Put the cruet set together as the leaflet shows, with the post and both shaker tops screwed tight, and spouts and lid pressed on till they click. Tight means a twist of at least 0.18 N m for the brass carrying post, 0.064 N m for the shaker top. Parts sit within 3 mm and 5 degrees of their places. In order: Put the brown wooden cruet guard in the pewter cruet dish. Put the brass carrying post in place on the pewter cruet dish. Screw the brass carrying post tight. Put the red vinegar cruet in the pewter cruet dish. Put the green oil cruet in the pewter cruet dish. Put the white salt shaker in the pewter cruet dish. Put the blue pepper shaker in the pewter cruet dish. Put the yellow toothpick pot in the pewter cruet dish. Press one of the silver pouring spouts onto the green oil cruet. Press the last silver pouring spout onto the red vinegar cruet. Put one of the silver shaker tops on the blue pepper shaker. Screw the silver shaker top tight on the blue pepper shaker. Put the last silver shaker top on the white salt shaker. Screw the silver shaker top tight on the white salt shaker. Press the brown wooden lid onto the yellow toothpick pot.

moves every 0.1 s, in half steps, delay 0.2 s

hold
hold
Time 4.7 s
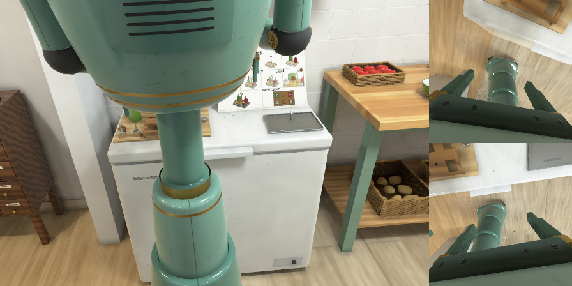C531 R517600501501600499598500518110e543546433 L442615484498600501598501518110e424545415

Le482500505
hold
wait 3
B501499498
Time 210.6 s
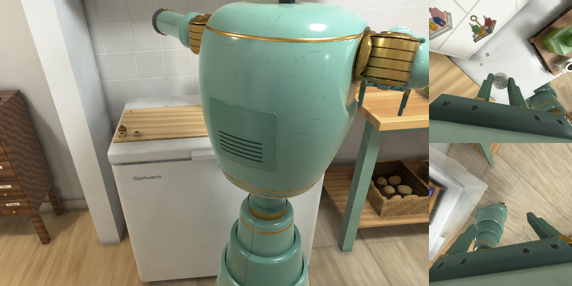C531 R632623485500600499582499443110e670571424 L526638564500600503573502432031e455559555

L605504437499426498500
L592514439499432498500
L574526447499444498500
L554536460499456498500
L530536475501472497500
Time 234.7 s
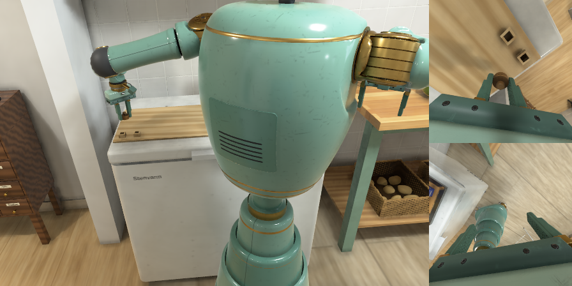C531 R632623485500600499582500443110e670571424 L404652554502600500424501435031e419573486

L606438593e507468585
L613438585499502498500e513472584
L619440575e518474581
L623442566500502500500e523478578
L628442557500502500500e529478580
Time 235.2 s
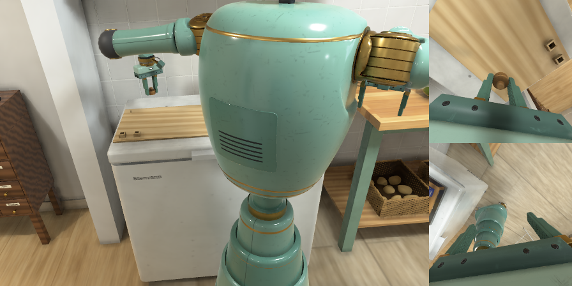C531 R632623485500600499582499443110e670571424 L432635579502600500423501437031e420565507

L631440550e536480580
L633438540500502500500
L633436533
L636440521499502498500
L637444511
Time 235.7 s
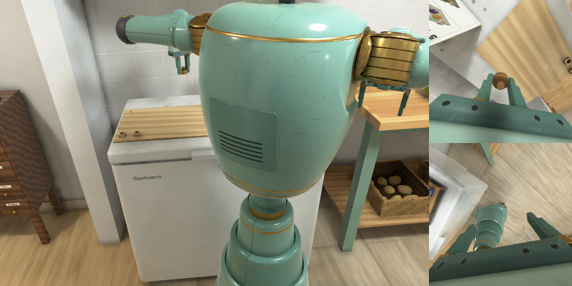C531 R632623486500600499582499443110e670571424 L468619593501600500422501438031e429559529

L636448500500502500500
L634456492
L631474482501502497500e569474556
L627490471e570474551
L625498463499502498500
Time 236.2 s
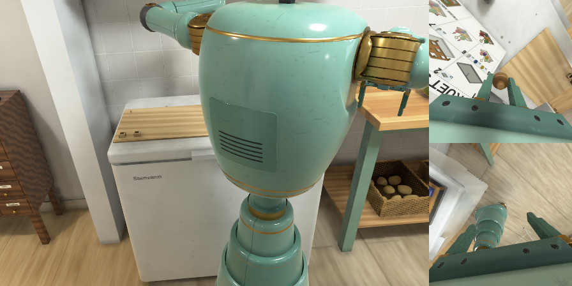C531 R632623485500600499582499443110e670571424 L506605594501600499421501439031e446554549

L624500457500502500500
L622498449
L619498439499502498500
L612498429
L605498421501502497500e587478515
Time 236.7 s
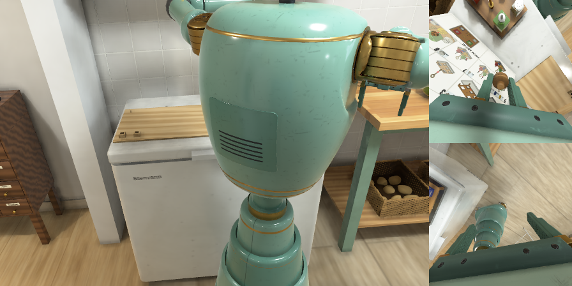C531 R632623486500600499582499443110e670571424 L540604582501600500420501440031e468548561

L600500415
L595506411499502498500
L586526407
L573548411499502498500
L554576426
